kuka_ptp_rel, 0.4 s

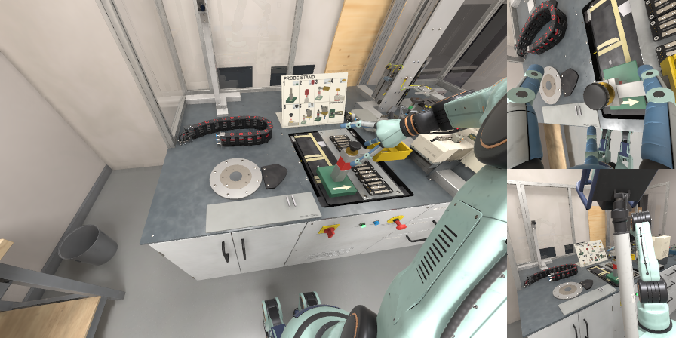R joints 44 19 93 51 65 72, 483 -249 1092, 51 37 -78, -58 -52 -63, 142, tips 0 -83 146, 71 41 147, -70 41 147. Torso joints 250. Base. Camera 52 199 1497, 66 -10 -74, -14 -99 0

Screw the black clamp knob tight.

PTP_REL {A1 0.14, A2 -0.54, A3 -2.29, A4 -1.50, A5 2.50, A6 1.10}
GRIP(124.4)
SET_thumb({thumb_x 0.0, thumb_y 14.1, thumb_z 1.0})
SET_index({index_x -9.8, index_y -5.9, index_z -0.1})
SET_middle({middle_x 10.8, middle_y -6.7, middle_z -0.1})
